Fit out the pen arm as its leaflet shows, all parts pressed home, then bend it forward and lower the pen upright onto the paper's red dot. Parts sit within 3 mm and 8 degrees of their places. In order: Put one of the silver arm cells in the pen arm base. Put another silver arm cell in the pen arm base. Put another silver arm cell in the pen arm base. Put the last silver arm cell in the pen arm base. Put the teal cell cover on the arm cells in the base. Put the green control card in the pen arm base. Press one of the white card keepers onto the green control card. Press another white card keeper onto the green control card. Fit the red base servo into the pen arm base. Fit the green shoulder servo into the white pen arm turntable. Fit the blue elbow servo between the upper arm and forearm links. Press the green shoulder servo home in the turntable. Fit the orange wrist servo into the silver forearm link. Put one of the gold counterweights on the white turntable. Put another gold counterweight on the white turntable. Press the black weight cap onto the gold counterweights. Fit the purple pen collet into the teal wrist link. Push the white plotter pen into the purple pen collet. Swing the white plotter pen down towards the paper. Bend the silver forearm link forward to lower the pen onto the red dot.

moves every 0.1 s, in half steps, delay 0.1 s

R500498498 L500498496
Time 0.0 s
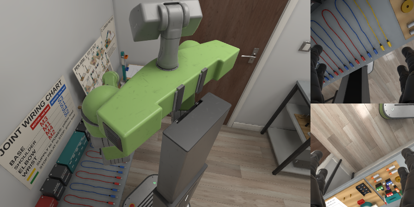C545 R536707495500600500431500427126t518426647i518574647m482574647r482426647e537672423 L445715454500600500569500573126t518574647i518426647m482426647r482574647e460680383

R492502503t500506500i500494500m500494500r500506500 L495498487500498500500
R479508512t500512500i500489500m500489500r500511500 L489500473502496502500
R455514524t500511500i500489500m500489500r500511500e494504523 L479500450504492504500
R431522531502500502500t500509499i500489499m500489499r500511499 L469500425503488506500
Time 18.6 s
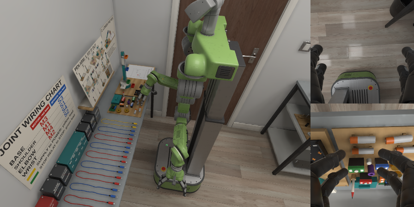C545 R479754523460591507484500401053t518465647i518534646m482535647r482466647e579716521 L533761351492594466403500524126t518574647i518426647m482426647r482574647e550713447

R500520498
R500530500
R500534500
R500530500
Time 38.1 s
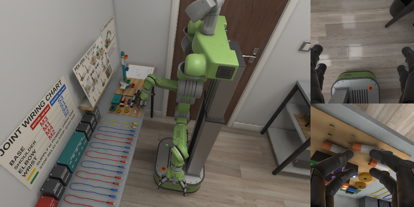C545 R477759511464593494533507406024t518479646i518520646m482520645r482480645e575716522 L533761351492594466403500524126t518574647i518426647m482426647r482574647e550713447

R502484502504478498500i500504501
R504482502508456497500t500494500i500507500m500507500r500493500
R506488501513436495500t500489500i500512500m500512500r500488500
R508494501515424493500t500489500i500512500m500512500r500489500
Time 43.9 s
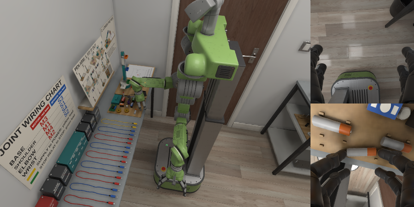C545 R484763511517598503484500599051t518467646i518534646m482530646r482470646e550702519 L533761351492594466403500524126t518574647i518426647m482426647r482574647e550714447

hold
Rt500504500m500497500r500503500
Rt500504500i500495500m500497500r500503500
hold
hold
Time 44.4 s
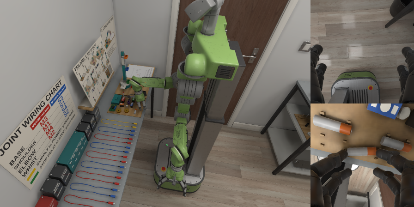C545 R484763511517598503483500599045t518469647i518531646m482527646r482473646e550702519 L533761351492594466403500524126t518574647i518426647m482426647r482574647e550714447

Rt500504499i500495499
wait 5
R504502498500512500500
R504502496500524500500
R504502496500530500500
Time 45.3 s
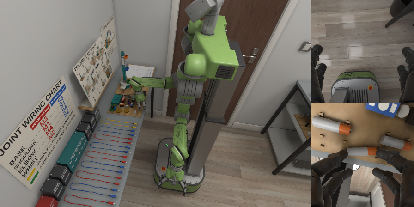C545 R484763511517598503486500599045t518469646i518530646m482526646r482474646e550702519 L533761351492594466403500524126t518574647i518426647m482426647r482574647e550714447

R504502496500532500500
R502502496500532500500
R502502496500528500500
R502502498500518498500
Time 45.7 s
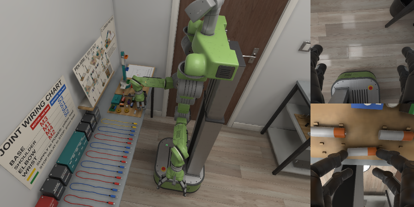C545 R485763510517599499509500600045t518469646i518531646m482526646r482474646e550703520 L533761351492594466403500524126t518574647i518426647m482426647r482574647e550714447

hold
hold
R502504500
R502508500
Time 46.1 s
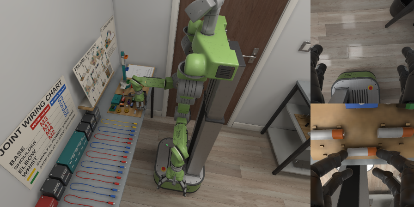C545 R485763509518598498517500599045t518469646i518531646m482526646r482474646e550704520 L533761351492594466403500524126t518574647i518426647m482426647r482574647e550714447

R502510500
R502508500
R502506500
hold
hold
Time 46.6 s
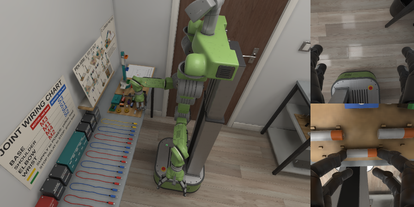C545 R485764509517598498517499599046t518469646i518532646m482526646r482474646e550704520 L533761351492594466403500524126t518574647i518426647m482426647r482574647e550714447

R502492502
R503478508
R507472535
R510472565t500505499i500493499m500499500r500501500
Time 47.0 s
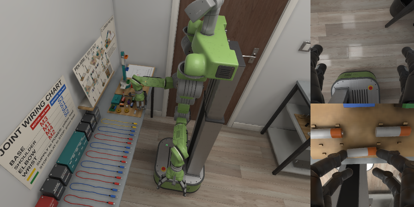C545 R485761511518598497516500599042t518471646i518529646m482526646r482474646e551703520 L533761351492594466403501524126t518574647i518426647m482426647r482574647e550714447

R514476584500502500500t500503500m500498500r500502500
R513476592t500503500i500497500
R500500496500500500500t500502501i500500501m500500501r500500501
Rt500502500i500497500m500497500r500503500
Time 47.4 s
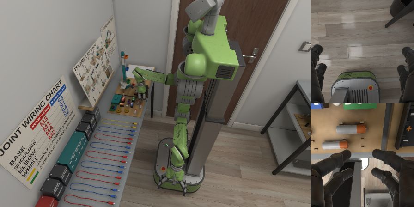C545 R488756527517598497518500598033t518475646i518524645m482524646r482476646e553700522 L533761351492594466403500524126t518574647i518426647m482426647r482574647e550714447

Rt500502500i500496500m500496500r500504500
Ri500495499m500495499r500505499
Rt500502499
Rt500499501i500503501m500503501r500497501
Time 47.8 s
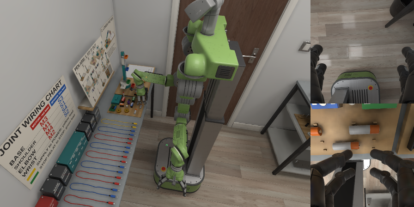C545 R487758520518598497517500598028t518477646i518521646m482521646r482479646e553701521 L533761351492594466403501524126t518574647i518426647m482426647r482574647e550714447

R502492500t500498501
R500484498r500496501
R499480486500498500500
R497484470i500502500m500502500
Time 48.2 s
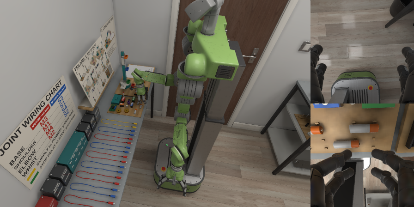C545 R487756520517598497517500599031t518476647i518523646m482523647r482476647e553700521 L533761351492594466403500524126t518574647i518426647m482426647r482574647e550714447

R495492465500496500500t500494500i500507500m500507500r500493500
R493500471t500488500i500512500m500512500r500488500
R494502483
hold
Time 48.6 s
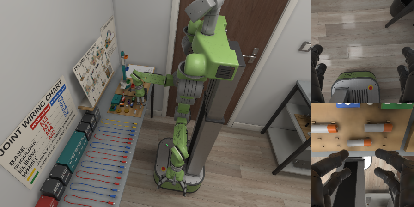C545 R485755514518598498515500599047t518468647i518531647m482531647r482469647e551700520 L533761351492594466403500524126t518574647i518426647m482426647r482574647e550714447

hold
R502500500
hold
hold
R500516500500498502500
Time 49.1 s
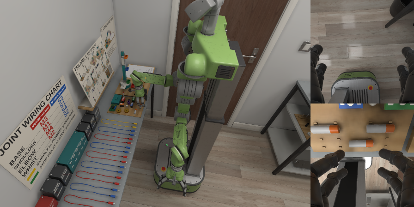C545 R485755513517598497515500599055t518464647i518536646m482536647r482464647e551700520 L533761351492594466403500524126t518574647i518426647m482426647r482574647e550714447

R500532498
R500540500
R500536500
R502522500
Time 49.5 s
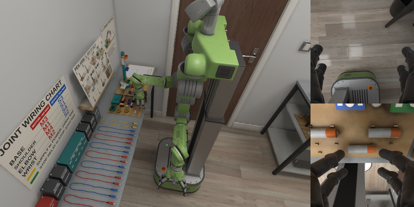C545 R485762513517598498514500599055t518464647i518536646m482536647r482464647e551702520 L533761351492594466403500524126t518574647i518426647m482426647r482574647e550714447

hold
R502498500
Rt500503500i500497500m500497500r500503500
Rt500509500i500492500m500492500r500508500
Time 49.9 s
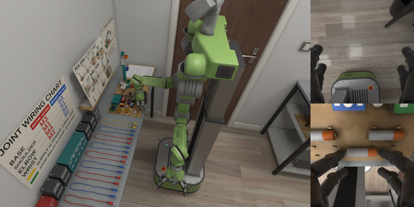C545 R485763513517599497514500599055t518464647i518536646m482536647r482464647e551704520 L533761351492594466403500524126t518574647i518426647m482426647r482574647e550714447

Rt500502500i500498500m500498500r500502500
Rt500505499i500493499m500493499r500507499
Rt500507498i500489498m500490498r500510498
hold
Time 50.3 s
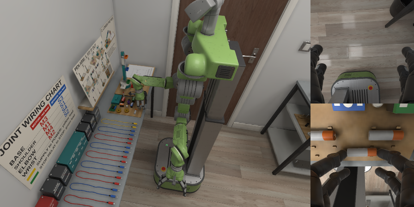C545 R485763513517599497514500599047t518468647i518532646m482530646r482470646e551704520 L533761351492594466403500524126t518574647i518426647m482426647r482574647e550714447

Rt500508499i500489498m500492499r500508499
Rt500508499i500488498
hold
R500502500
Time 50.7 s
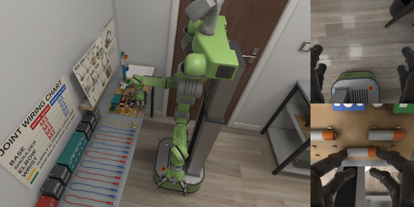C545 R485763513517599498514500599045t518469647i518530646m482520645r482480645e551704520 L533761351492594466403500524126t518574647i518426647m482426647r482574647e550714447

R500504500
hold
hold
R502498500
R502494500
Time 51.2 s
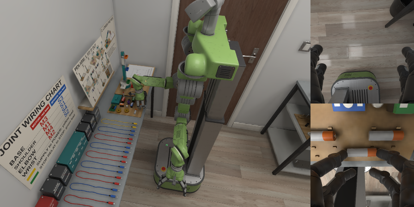C545 R485763513517599498514500599045t518469647i518531646m482520645r482480645e551704520 L533761351492594466403500524126t518574647i518426647m482426647r482574647e550714447

hold
hold
R502498502
hold
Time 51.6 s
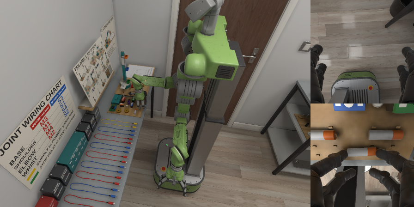C545 R485763513517599497514500599044t518470647i518530647m482520645r482480645e551703520 L533761351492594466403500524126t518574647i518426647m482426647r482574647e550714447

Ri500490498m500501500r500499500
R502504500502500504500t500506498i500492498m500503500r500497500
R502508500503498508500t500505499i500494499m500504501r500496501
R504508500503498512500t500504499i500495499m500504501r500496501
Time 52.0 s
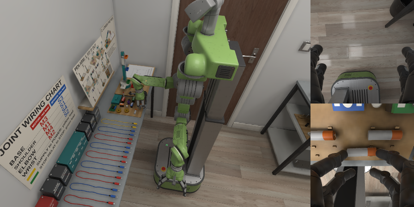C545 R485763513515599498514500599045t518469647i518530646m482521645r482479645e552704520 L533761351492594466403500524126t518574647i518426647m482426647r482574647e550714447

R504508500501500512500m500504501r500496501
Rt500504499i500496499
R502506500
Rt500503500i500496500m500502500r500498500
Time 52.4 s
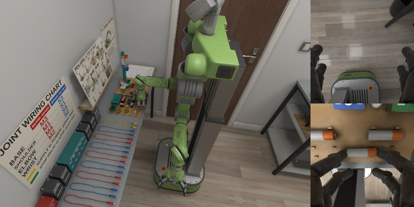C545 R485764513508600499514500599046t518469646i518531646m482525646r482475646e556705520 L533761351492594466403500524126t518574647i518426647m482426647r482574647e550714447

hold
hold
R502498500
R502494500
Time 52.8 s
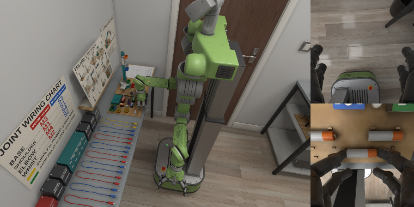C545 R485764513509600499514500599047t518469647i518532647m482527646r482473646e556705520 L533761351492594466403500524126t518574647i518426647m482426647r482574647e550714447

R500492500
R500492500
R500494500
hold
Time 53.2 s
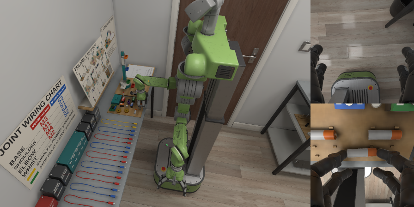C545 R485763513509600499514500599046t518469647i518531647m482527646r482473646e556705520 L533761351492594466403500524126t518574647i518426647m482426647r482574647e550714447

hold
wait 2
R502502500500500504500
R502506500501500506500i500495499
R504508500501500508500
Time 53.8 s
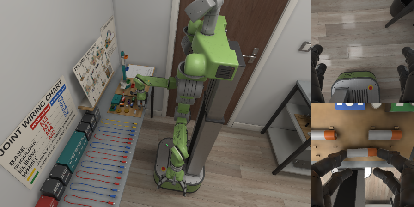C545 R485763513507600499514500599046t518469647i518531647m482527646r482473646e557705520 L533761351492594466403500524126t518574647i518426647m482426647r482574647e550714447

R504508500501500508500
R504508500501500508500
R502508500501500508500
R502506500
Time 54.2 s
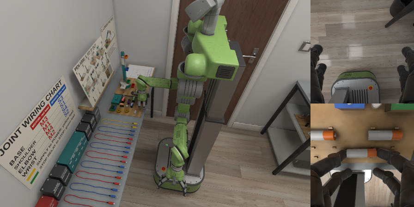C545 R485765513501600501514499599046t518469647i518531647m482527646r482473646e560706521 L533761351492594466403500524126t518574647i518426647m482426647r482574647e550714447

hold
hold
R502506502496500500500
R502506502492500501500
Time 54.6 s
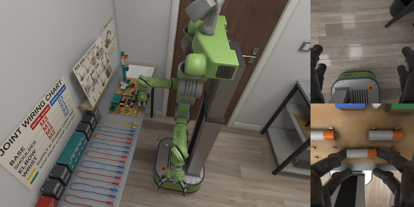C545 R485765513500600500514500599046t518469647i518531646m482527646r482473646e562707521 L533761351492594466403500524126t518574647i518426647m482426647r482574647e550714447

hold
hold
hold
R502502500t500504499m500499500r500501500
R502498500i500495500
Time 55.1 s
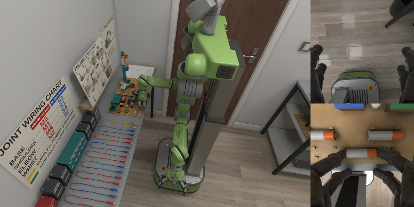C545 R485765513499600498514502599047t518468647i518531646m482527646r482473646e562707521 L533761351492594466403500524126t518574647i518426647m482426647r482574647e550714447

R502492500498500498500t500505499
R502490500i500494500m500499500
R500492500
Rt500504499
